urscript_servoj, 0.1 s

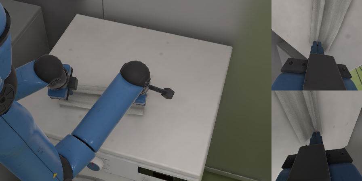R joints 18 6 100 14 -80 -117, 563 -319 887, 49 8 -87, 85 15 50, 2. L joints -46 19 83 -24 -85 -36, 514 -103 886, 49 9 -87, -86 -14 -50, 4. Torso joints 719. Camera -246 -562 1820, 65 21 -73, 31 -95 1
servoj([0.3152, 0.1116, 1.7453, 0.2371, -1.3879, -2.0434]) # right
rq_move(248) # right
servoj([-0.8045, 0.3231, 1.4556, -0.4266, -1.4797, -0.6242]) # left
rq_move(245) # left
set_torso([0.719])

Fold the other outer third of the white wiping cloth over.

servoj([0.3152, 0.1119, 1.7472, 0.2370, -1.3892, -2.0429]) # right
rq_move(245) # right
servoj([-0.8060, 0.3215, 1.4588, -0.4304, -1.4789, -0.6231]) # left
rq_move(243) # left
